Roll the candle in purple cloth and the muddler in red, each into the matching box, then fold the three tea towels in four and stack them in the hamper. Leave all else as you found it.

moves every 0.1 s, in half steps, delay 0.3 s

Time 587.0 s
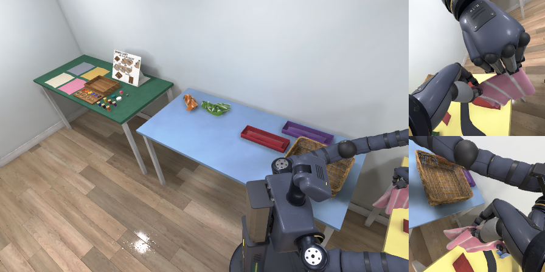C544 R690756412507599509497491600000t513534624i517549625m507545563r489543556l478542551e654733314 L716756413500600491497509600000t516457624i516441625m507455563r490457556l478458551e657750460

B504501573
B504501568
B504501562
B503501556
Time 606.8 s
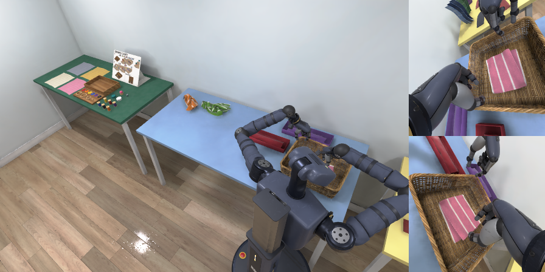C544 R645788472503600497511503599019t515523624i515571626m507543574r490540566l479539560e686739383 L625788522499600501404499528018t515476624i515430625m506457574r490460566l478460559e534777531

R536498468501526501500e505490463 L493498502501490499500
R536498468501524501500e505496466 L493498502500492500500
R533498471501522501500e505498469 L494498500499492499500
R533498474501522501500e504496470 L496498499499492499500
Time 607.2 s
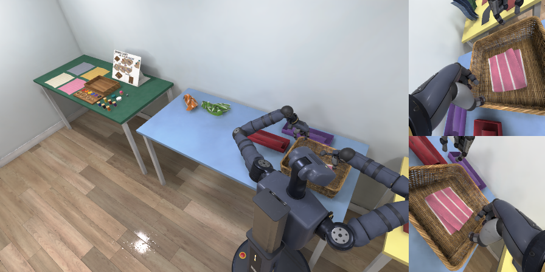C544 R653787465502600499533501594019t515523624i515571626m507543574r490540566l479539560e688737375 L624787522500600501402500520018t515476624i515430625m506457574r490460566l478460559e531776530

R529500475500518500500 L494500500500494500500
R525500480500516500500 L496500501500496500500
R515500487
L500500500500498500500
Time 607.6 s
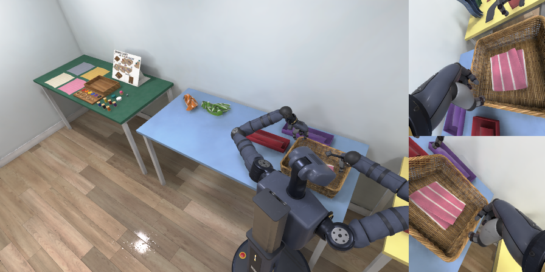C544 R661787459500600500548500588019t515523624i515571626m507543574r490540566l479539560e689736367 L622787522500600500401500514018t515476624i515430625m506457574r490460566l478460559e528775529

R500500500500500500500
hold
hold
B500500506
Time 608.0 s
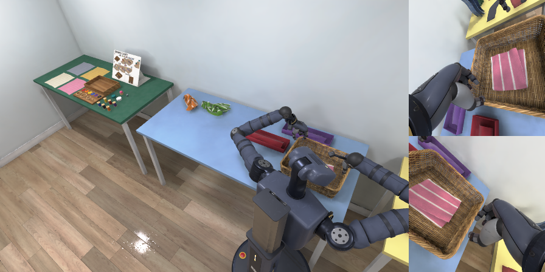C544 R663787457500600500553500585019t515523624i515571626m507543574r490540566l479539560e689736364 L622787522500600500401500513018t515476624i515430625m506457574r490460566l478460559e528775529

B500500516
B500500529
R496500501 L496500501 B500500541
B500500551
B500500559
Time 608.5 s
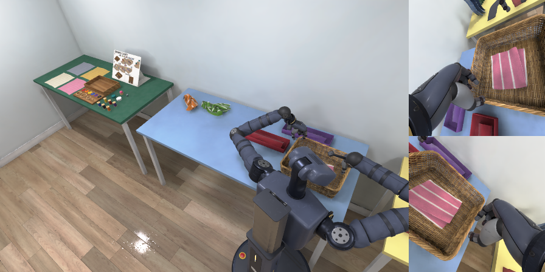C544 R662787459500600500551500586019t515523624i515571626m507543574r490540566l479539560e690736367 L620787523500600500401500511018t515476624i515430625m506457574r490460566l478460559e525775529

R499500501 B500500566
L497500500 B500500572
B500500576
B500500579
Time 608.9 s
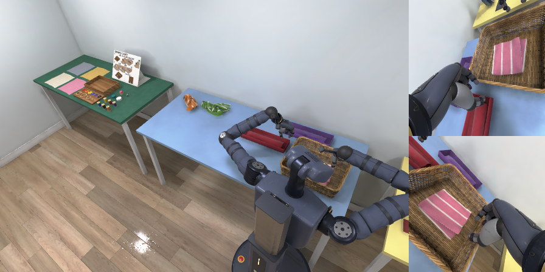C544 R651787472500600500539500592019t515523624i515571626m507543574r490540566l479539560e692736385 L600787530500600500400500496018t515476624i515430625m506457574r490460566l478460559e506775521

B500500579
B500500578
R500498500 B500500574
B500500569
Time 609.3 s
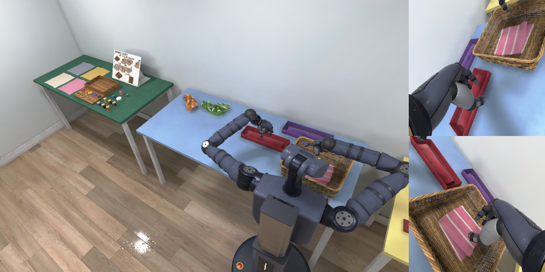C544 R632787489500600500517500599019t515523624i515571626m507543574r490540566l479539560e691736413 L568787534500600500403500474018t515476624i515430625m506457574r490460566l478460559e479775504

B500500562
R501500499 B500500554
L503498500 B500500544
B500500533
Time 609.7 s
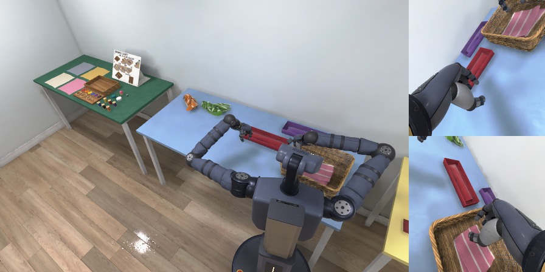C544 R609787501500600500495500600019t515523624i515571626m507543574r490540566l479539560e683736440 L537787531500600500412500453018t515476624i515430625m506457574r490460566l478460559e456775482

R504500499 B500500522
L503500500 B500500510
L504500501 B500500503
B500500501
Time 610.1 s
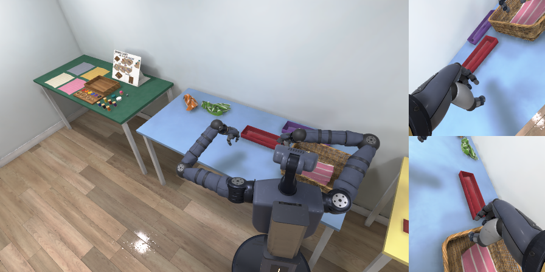C544 R594787506500600500481500598019t515523624i515571626m507543574r490540566l479539560e676736456 L519787525500600500419500442018t515476624i515430625m506457574r490460566l478460559e445775466

B500500503
B500500505
B500500506
B500500508
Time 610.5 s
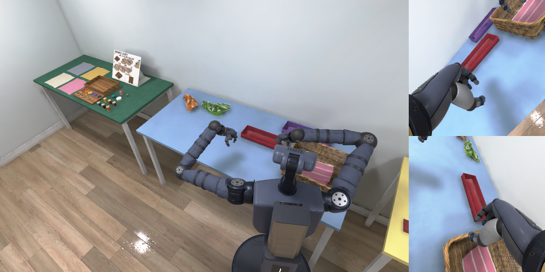C544 R592787506500600500479500598019t515523624i515571626m507543574r490540566l479539560e675736458 L517787524500600500420500440018t515476624i515430625m506457574r490460566l478460559e444775464

B500500510
B500500511
B500500512
B500500513
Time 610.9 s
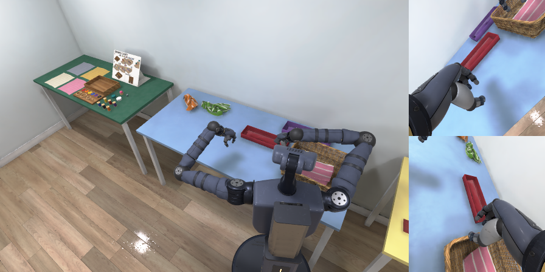C544 R590787506500600500477500597019t515523624i515571626m507543574r490540566l479539560e674736460 L514787524500600500421500439018t515476624i515430625m506457574r490460566l478460559e443775462

B500500514
B500500515
B500500516
B500500516
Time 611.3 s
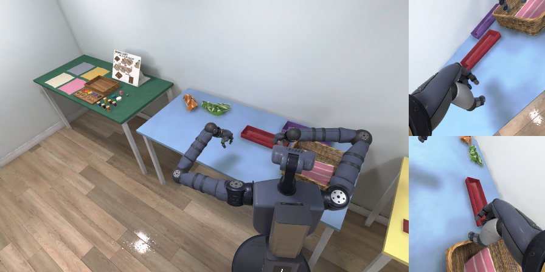C544 R586787507500600500474500597019t515523624i515571626m507543574r490540566l479539560e671736464 L510787522500600500423500436018t515476624i515430625m506457574r490460566l478460559e441775457

B500500517
B500500517
B500500518
B500500518
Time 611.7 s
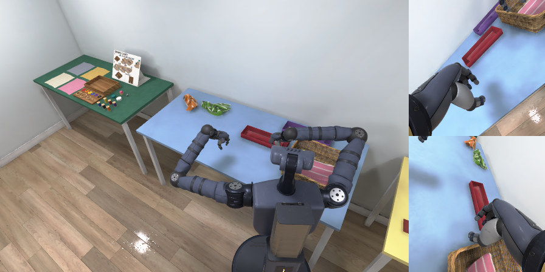C544 R580787508500600500469500595019t515523624i515571626m507543574r490540566l479539560e668736469 L504787519500600500426500432018t515476624i515430625m506457574r490460566l478460559e438775451

B500500518
B500500517
B500500517
B500500517
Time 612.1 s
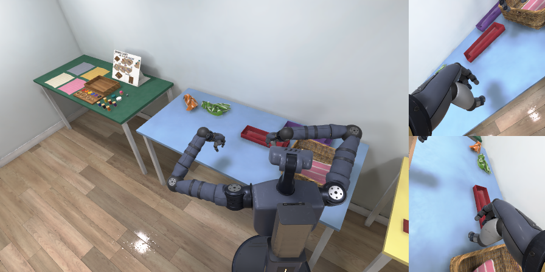C544 R574787509500600500464500593019t515523624i515571626m507543574r490540566l479539560e664736474 L497787515500600500430500428018t515476624i515430625m506457574r490460566l478460559e435775444

B500500517
B500500516
B500500515
B500500514
